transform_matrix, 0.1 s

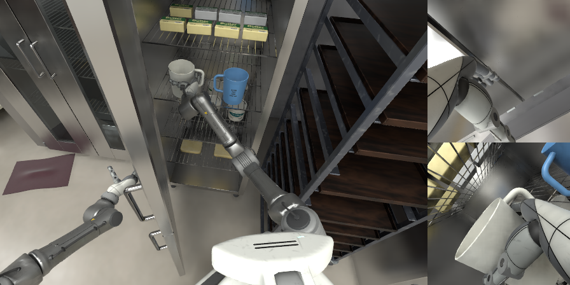R 934 -338 1127, 100 9 0, 9 -100 0, 104, tips 10 -4 133, 25 124 127, 7 122 127, -11 121 128. L 734 78 937, 95 -30 0, 30 95 0, 104, tips 9 10 133, 25 -112 135, 6 -113 135, -11 -113 131. Camera 105 122 1744, 49 -42 -77, -60 -80 5
right matrix: 0.003 0.092 0.996 0.934 0.001 -0.996 0.092 -0.338 1.000 0.001 -0.003 1.127; gripper: 0.104; thumb: 0.010 -0.004 0.133; index: 0.025 0.124 0.127; middle: 0.007 0.122 0.127; ring: -0.011 0.121 0.128
left matrix: -0.004 0.304 0.953 0.734 0.002 0.953 -0.304 0.078 -1.000 0.001 -0.004 0.937; gripper: 0.104; thumb: 0.009 0.010 0.133; index: 0.025 -0.112 0.135; middle: 0.006 -0.113 0.135; ring: -0.011 -0.113 0.131

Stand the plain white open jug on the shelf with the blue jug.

right matrix: 0.005 0.089 0.996 0.970 0.002 -0.996 0.089 -0.370 1.000 0.002 -0.006 1.123; gripper: 0.096; thumb: 0.005 0.024 0.134; index: 0.026 0.114 0.131; middle: 0.008 0.120 0.128; ring: -0.010 0.109 0.131
left matrix: -0.003 0.304 0.953 0.734 0.001 0.953 -0.304 0.079 -1.000 0.001 -0.003 0.938
